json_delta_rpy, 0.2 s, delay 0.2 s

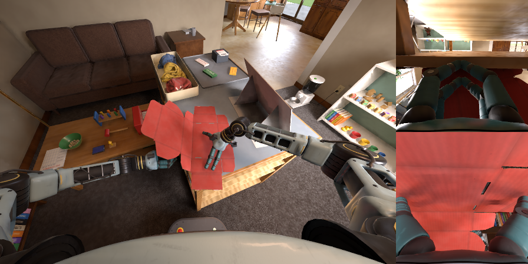R 448 -62 836, 1 56 -83, -100 2 0, 112, tips 18 -94 113, 19 94 113, -19 93 114, -19 -94 113. L 434 99 821, 28 -93 -23, 96 29 0, 0, tips 19 3 130, 19 -7 131, -19 -5 130, -19 5 130. Base. Head -3 53. Camera 128 -4 1414, 60 -3 -80, -5 -100 0

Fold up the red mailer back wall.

{"right": {"position": {"x": -0.1, "y": -0.2, "z": -1.9}}, "left": {"position": {"x": 4.1, "y": -8.5, "z": 6.0}, "rotation": {"roll": 3.5, "pitch": 1.0, "yaw": -0.2}}}
